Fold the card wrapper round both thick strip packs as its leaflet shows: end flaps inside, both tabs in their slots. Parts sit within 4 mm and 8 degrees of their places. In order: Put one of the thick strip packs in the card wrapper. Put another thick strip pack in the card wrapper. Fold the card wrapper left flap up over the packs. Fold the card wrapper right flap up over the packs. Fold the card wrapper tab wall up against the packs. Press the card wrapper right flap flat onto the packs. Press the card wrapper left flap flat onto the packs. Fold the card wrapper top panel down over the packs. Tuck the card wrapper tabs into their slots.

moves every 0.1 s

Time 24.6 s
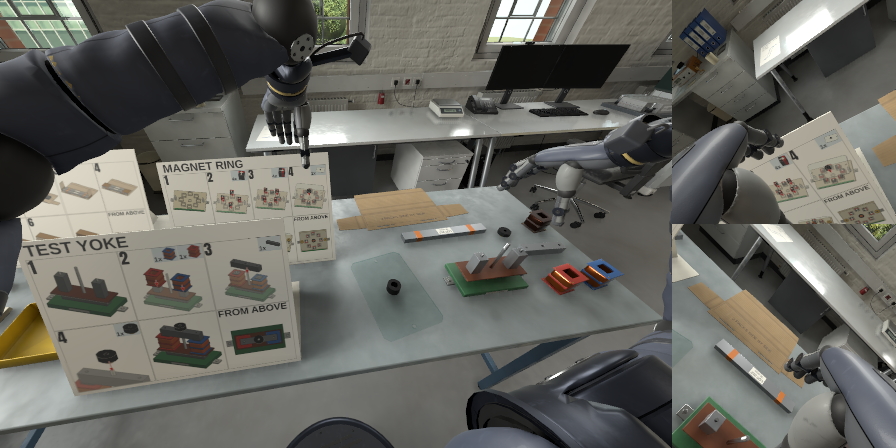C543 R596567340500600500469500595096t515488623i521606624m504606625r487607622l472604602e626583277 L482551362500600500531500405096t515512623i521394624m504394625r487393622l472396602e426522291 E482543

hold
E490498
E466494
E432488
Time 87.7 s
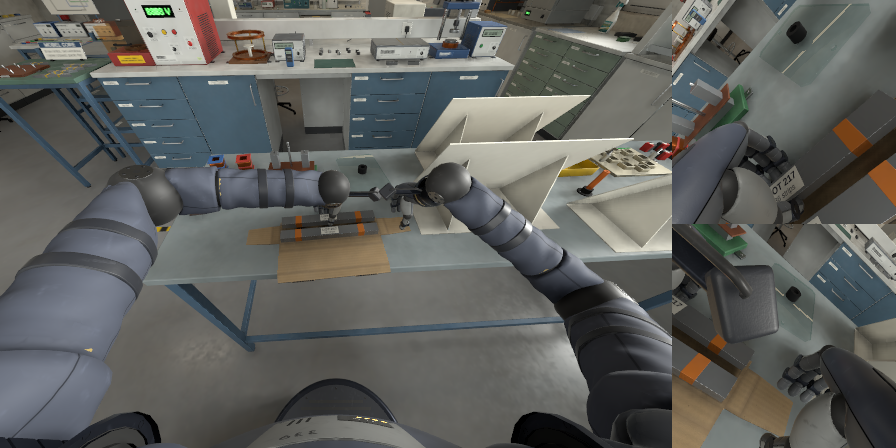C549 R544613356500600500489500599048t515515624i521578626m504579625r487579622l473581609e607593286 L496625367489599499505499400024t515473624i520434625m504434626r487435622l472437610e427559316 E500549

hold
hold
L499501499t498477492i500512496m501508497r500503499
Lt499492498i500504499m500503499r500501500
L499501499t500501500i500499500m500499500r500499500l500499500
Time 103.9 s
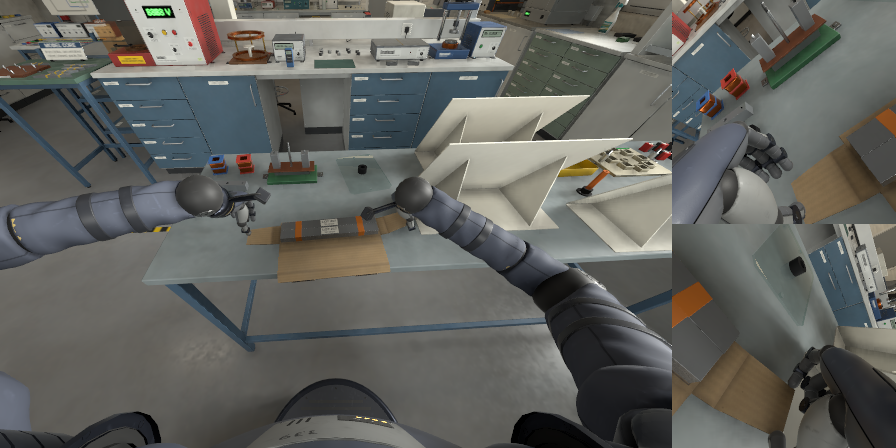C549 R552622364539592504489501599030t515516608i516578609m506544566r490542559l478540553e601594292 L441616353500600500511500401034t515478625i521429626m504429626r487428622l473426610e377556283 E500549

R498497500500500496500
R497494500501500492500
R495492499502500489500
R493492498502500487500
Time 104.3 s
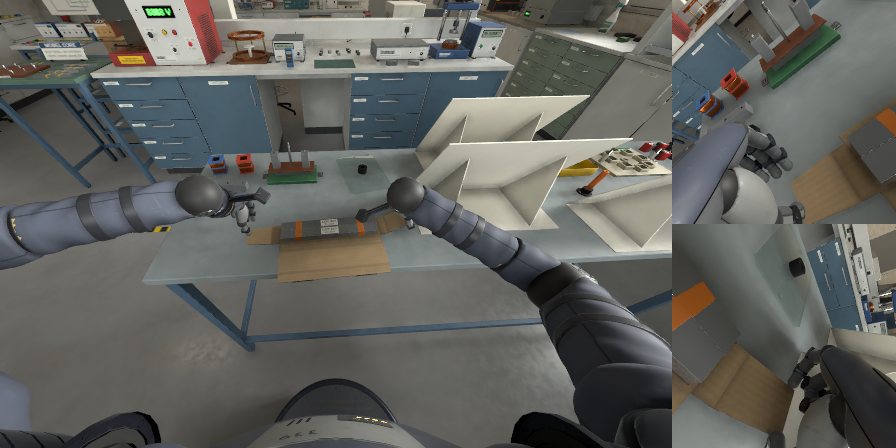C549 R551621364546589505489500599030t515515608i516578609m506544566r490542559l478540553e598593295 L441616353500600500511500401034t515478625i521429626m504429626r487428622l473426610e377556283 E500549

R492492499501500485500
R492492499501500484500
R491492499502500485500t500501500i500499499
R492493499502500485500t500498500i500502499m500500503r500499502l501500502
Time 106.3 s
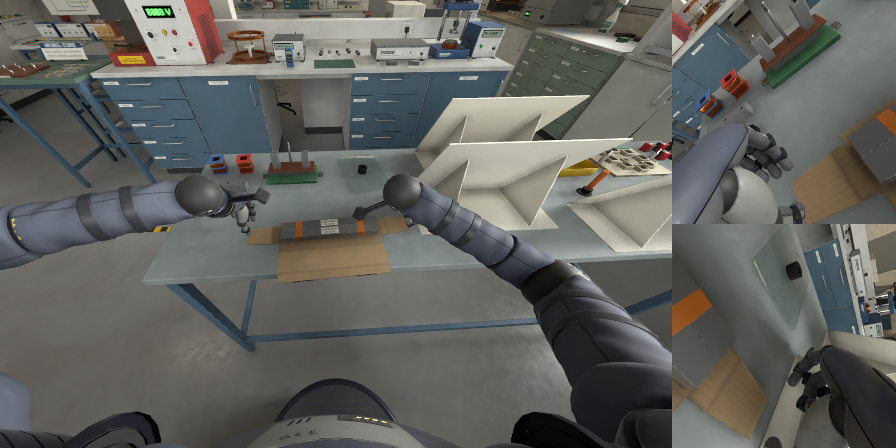C549 R550619364545589505489500599037t515511613i515582613m506544574r490541566l479539559e597594295 L441616353500600500511500401034t515478625i521429626m504429626r487428622l473426610e377556283 E500549

R507509501498500517500
R506509500499500516500
R505510500499500516500
R504511500499500515500
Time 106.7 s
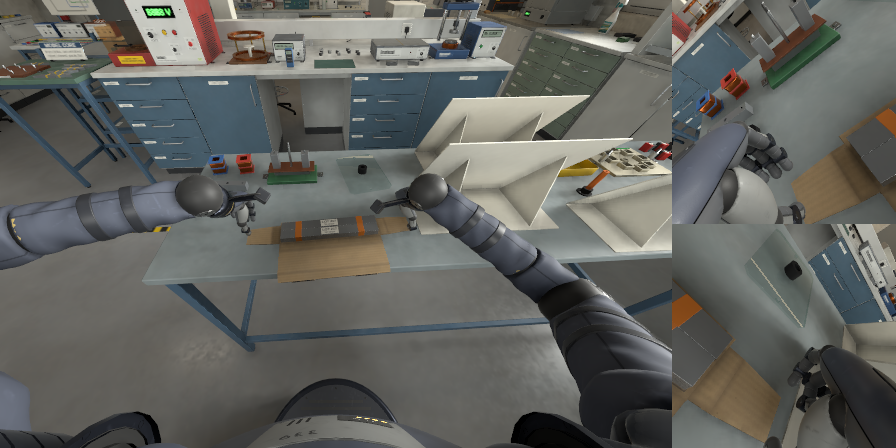C549 R552623364522598502489500599037t515511613i515582613m506544574r490541566l479539559e604597288 L441616353500600500511500401034t515478625i521429626m504429626r487428622l473426610e377556283 E500549

R504511500499500513500e512502486
R503510501499500512500
R503508501499500510500
R501507500499500508500
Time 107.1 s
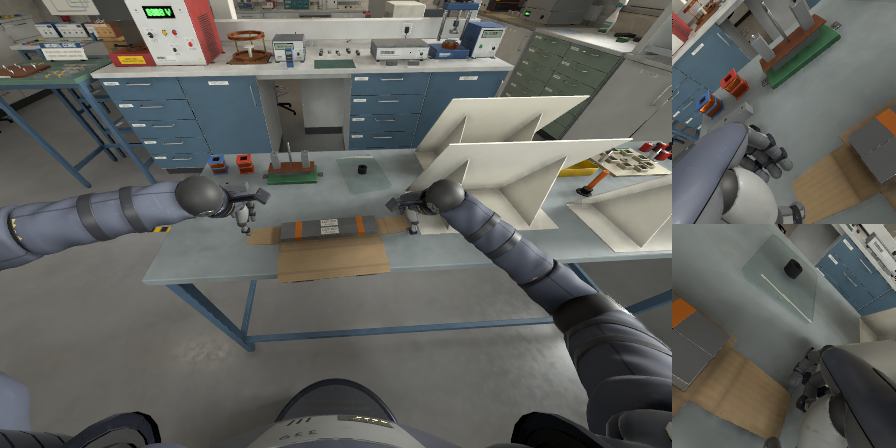C549 R553628364503600501489500599037t515511613i515582613m506544574r490541566l479539559e608598282 L441616353500600500511500401034t515478625i521429626m504429626r487428622l473426610e377556283 E500549

hold
hold
hold
hold
R500501499
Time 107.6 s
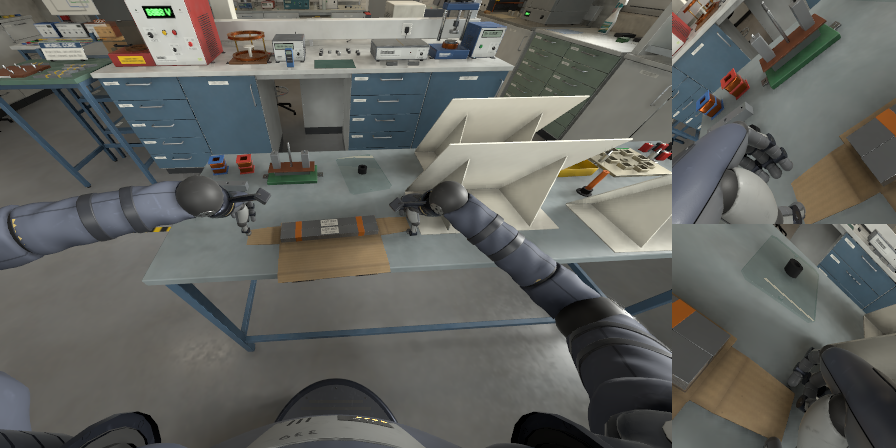C549 R553629364500600500489500599037t515511613i515582613m506544574r490541566l479539559e608598281 L441616353500600500511500401034t515478625i521429626m504429626r487428622l473426610e377556283 E500549

hold
R501501500
R501502500
Rt501500500
hold
hold
R500501500
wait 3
R500502500t501507494i502493494
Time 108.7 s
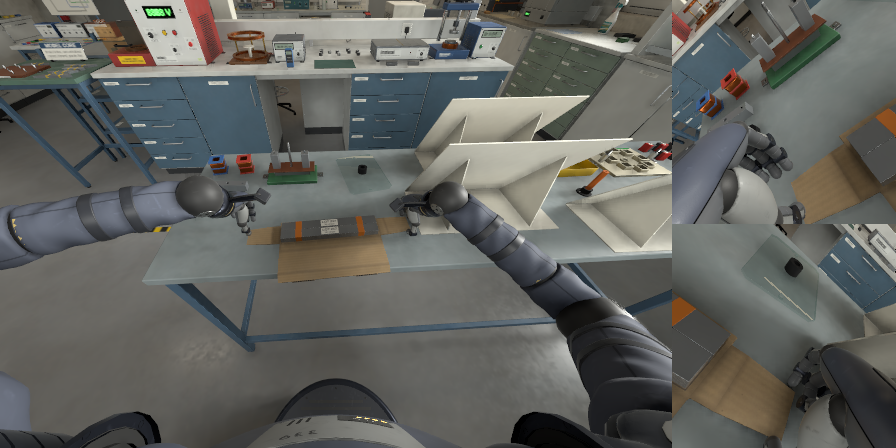C549 R553629364500600500489500599037t515511612i515582613m506544574r490541566l479539559e608598281 L441616353500600500511500401034t515478625i521429626m504429626r487428622l473426610e377556284 E500549

R500503501t501512494i502488494
Rt501506498i502489496
R500501501t499501501i499499501
Rt500504501i500497501m500500497r500500497l500500498
Rt500506500i500497500
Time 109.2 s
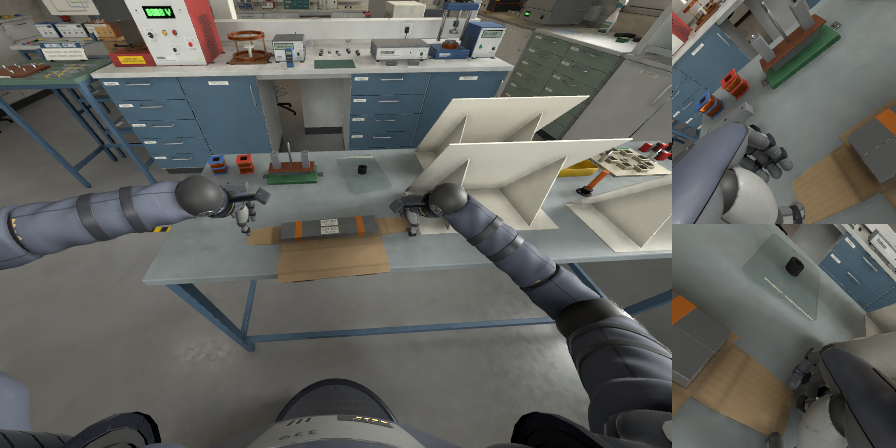C549 R553630365500600500489500599031t516514610i516577610m506544573r490541565l479539559e608599281 L441616353500600500511500401034t515478625i521429626m504429626r487428622l473426610e377556284 E500549

Rt500507499i501495498m500500497r500500497l501500497
Rt500507499m500500497r500500497
Rt500508499i501494498m500500497l501501498
Rt500509499i501493498m500500497r500500497l500500498
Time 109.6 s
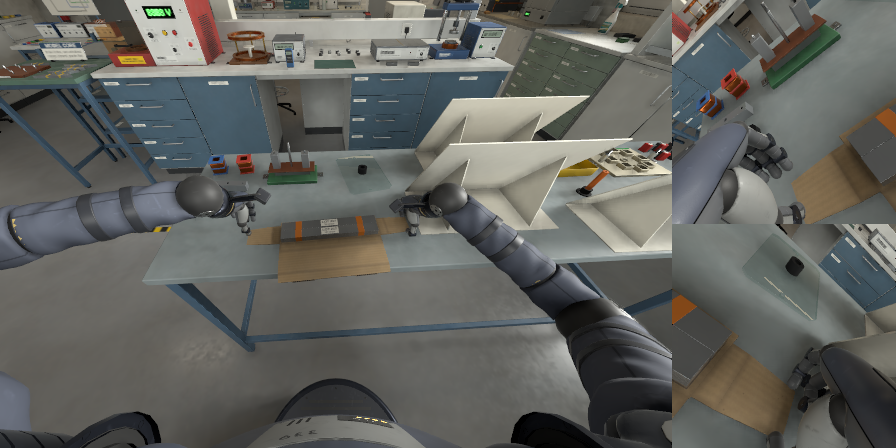C549 R553630364500600500489500599031t516515610i516577610m506544569r490541561l479540555e608599281 L441616353500600500511500401034t515478625i521429626m504429626r487428622l473426610e377556284 E500549

Ri501492498m500500497l500500498
Rm500500497r500501497l500500498
Rm500500497l500501498
hold
Rm500501498r500501498l500501498
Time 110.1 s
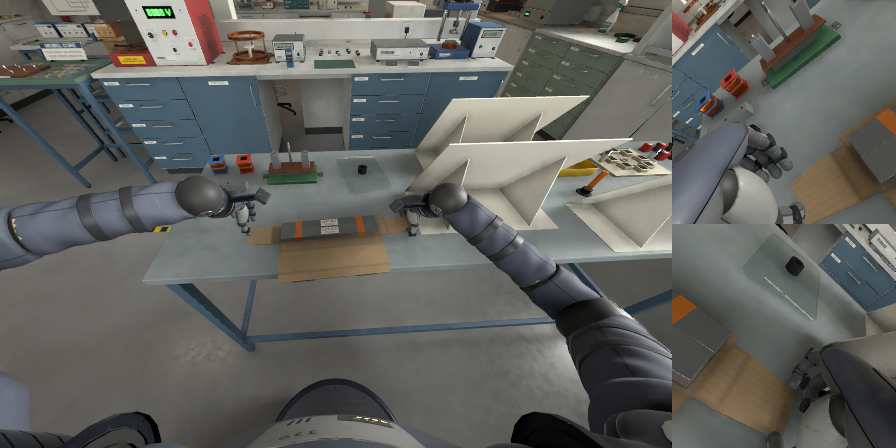C549 R553630364500600500489500599031t516515610i516577610m506544564r490542558l478541552e608599281 L441616353500600500511500401034t515478625i521429626m504429626r487428622l473426610e377556284 E500549

hold
R500501501
R499500501500500499500
R498499502501500497500
R498498502501500496500
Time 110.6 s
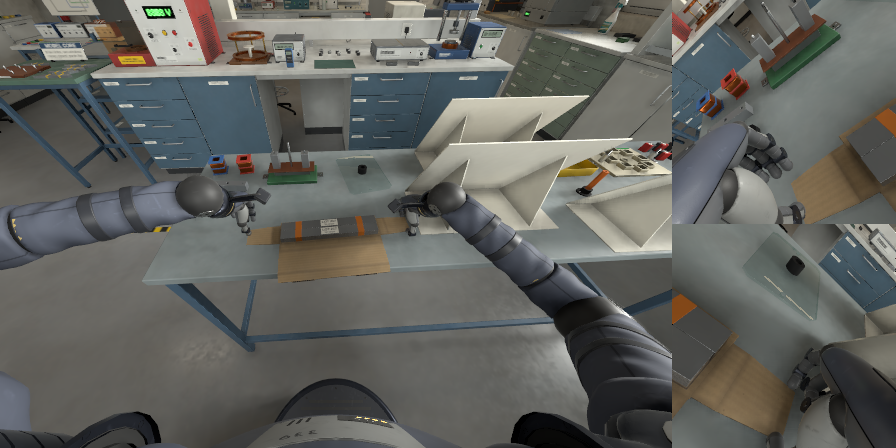C549 R553630365501600500489500599031t515514610i516577610m506545563r490542556l478541551e608599282 L441616353500600500511500401034t515478625i521429626m504429626r487428622l473426610e377556284 E500549

R498497501501500495500
R497496500501500494500
R497496500501500494500
R497496500502500493500
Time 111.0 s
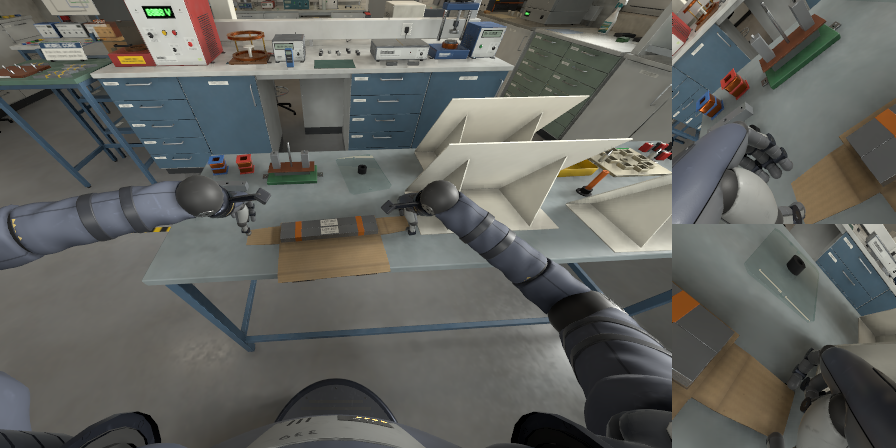C549 R552629365511599501490500599031t515514610i516577610m506545563r490542556l478541551e606598284 L441616353500600500511500401034t515478625i521429626m504429626r487428622l473426610e376556283 E500549

R496496500502500492500
R496495500501499492500
R496494500501499493500
R496495500501500493500
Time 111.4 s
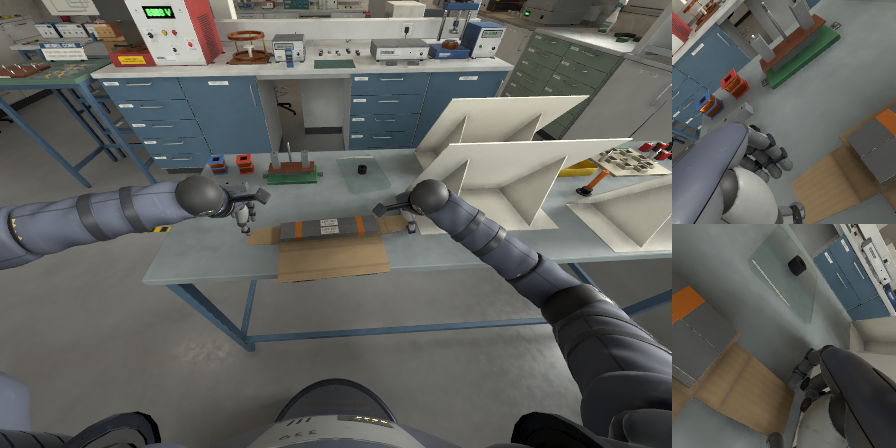C549 R552627365522597502489500599031t515515610i516577610m506545563r490542556l478541551e604597287 L441616353500600500511500401034t515478625i521429626m504429626r487428622l473426610e376556284 E500549

R496494500501500492500
R496494499501499492500
R496495499501499492500
R496495500501500492500
